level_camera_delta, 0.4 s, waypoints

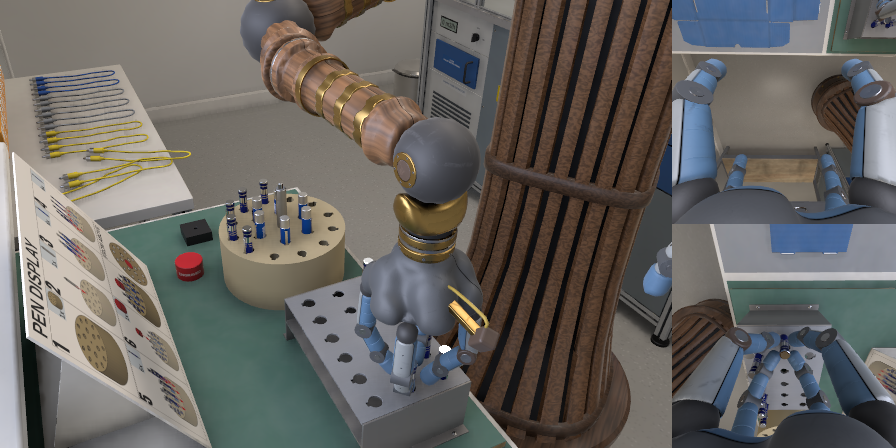R 98 548 509, 0 100 0, -94 0 33, 23, tips 0 -21 179, 22 0 179, 0 21 179, -21 0 179. L 396 334 381, 0 100 0, -95 0 32, 195, tips 0 110 179, 110 0 179, 0 -110 179, -110 0 179. Camera 1482, 1 56 83, 100 -1 0

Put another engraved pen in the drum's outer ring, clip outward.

R500500500500500500487t500508499i492500499m500492499r507500499 L500500500500500500500
